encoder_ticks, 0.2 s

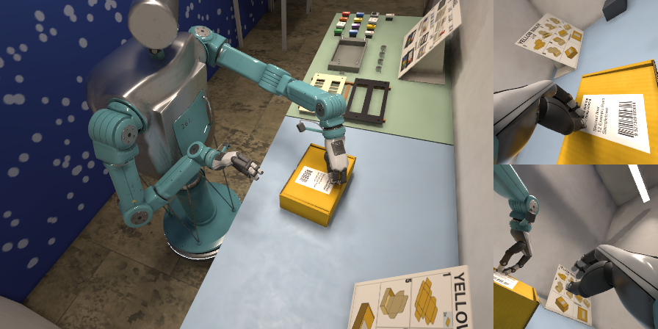R joints 5 19 -54 132 91 71 -101, 433 -129 926, 89 -15 -42, 38 -23 89, 23, tips 15 39 124, 21 82 128, 5 72 126. L joints 78 2 -51 55 56 -69 -14, 647 -22 872, -1 1 -100, -60 80 2, 6, tips 15 -35 125, 21 -56 125, 4 -57 125. Torso joints 228. Base. Camera 688 -598 1590, -33 57 -75, 91 39 -11
2101,2264,1433,3551,3085,2852,894,23,15,39,124,21,82,128,5,72,126,2934,2069,1463,2679,2690,1267,1893,6,15,-35,125,21,-56,125,4,-57,125,228,0,0,2048

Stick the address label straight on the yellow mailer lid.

2102,2264,1434,3552,3086,2851,893,23,15,39,124,22,82,128,5,71,126,2929,2068,1461,2673,2689,1271,1889,6,15,-36,124,22,-57,126,4,-57,126,227,0,0,2048
